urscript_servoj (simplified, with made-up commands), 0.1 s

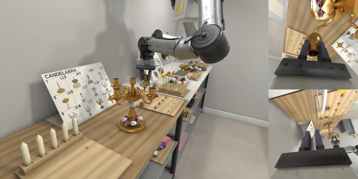R joints -38 23 12 140 52 -79 -49, 222 -255 301, 28 49 -82, -86 50 0, 15. L joints 6 49 -46 127 35 -91 -47, 285 246 237, 1 2 -100, 97 -22 1, 29. Torso joints 634. Base. Camera 333 1071 473, 1 -94 -34, -100 -2 2
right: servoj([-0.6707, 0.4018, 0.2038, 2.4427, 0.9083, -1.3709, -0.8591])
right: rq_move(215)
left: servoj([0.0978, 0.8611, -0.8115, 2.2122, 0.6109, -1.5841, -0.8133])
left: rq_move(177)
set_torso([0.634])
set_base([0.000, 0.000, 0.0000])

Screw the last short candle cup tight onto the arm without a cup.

left: servoj([0.0961, 0.8591, -0.8137, 2.2053, 0.6073, -1.5784, -0.8157])
left: rq_move(198)
set_base([0.000, 0.000, 0.0002])
